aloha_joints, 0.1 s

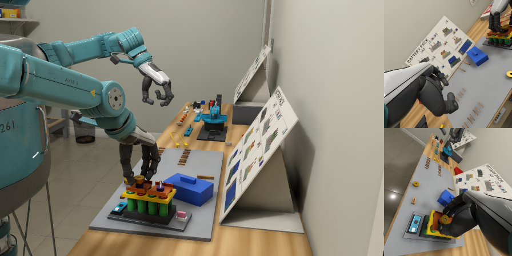R joints 118 36 -118 111 89 -33 15, 477 -65 112, 0 0 -100, 49 87 0, 28, tips 15 25 125, 24 68 126, 7 69 126. L joints 124 75 -103 133 77 -68 47, 437 266 198, -1 0 -100, -97 25 1, 12, tips 18 -28 107, 18 -66 108, 6 -44 74. Torso joints 279. Camera 700 -760 442, -14 95 -28, 99 15 2
[2.162, 1.317, -1.789, 2.329, 1.337, -1.194, 0.829, 0.12, 0.018, -0.028, 0.107, 0.018, -0.066, 0.108, 0.006, -0.044, 0.074, 2.059, 0.634, -2.063, 1.944, 1.562, -0.583, 0.270, 0.29, 0.015, 0.025, 0.125, 0.024, 0.068, 0.126, 0.007, 0.069, 0.126, 0.279]

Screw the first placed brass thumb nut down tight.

[2.160, 1.316, -1.791, 2.328, 1.335, -1.192, 0.829, 0.12, 0.018, -0.028, 0.107, 0.018, -0.065, 0.108, 0.006, -0.044, 0.074, 1.885, 0.659, -1.855, 1.811, 1.850, -0.743, -0.319, 0.30, 0.015, 0.025, 0.125, 0.024, 0.068, 0.126, 0.007, 0.069, 0.126, 0.280]
